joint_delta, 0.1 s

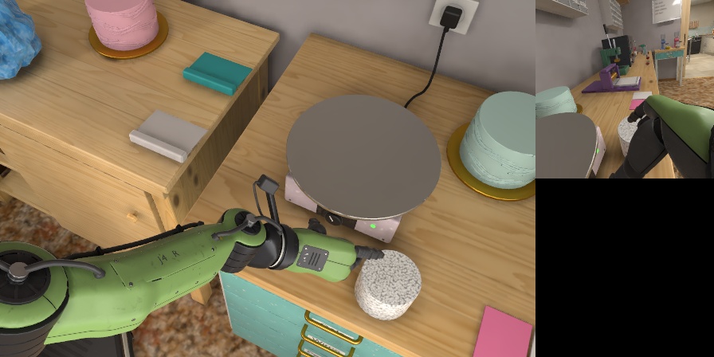R joints -29 71 73 -29 155, 386 -719 126, 68 -10 -73, -8 -99 6, 72, tips 15 -12 123, 15 106 124, 6 44 74, -10 40 66. Torso joints 861. Camera 22 -761 827, 49 25 -84, 45 -89 0

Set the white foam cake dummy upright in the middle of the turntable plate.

R546479499414458501t500500500i500500500m500500500r500500500
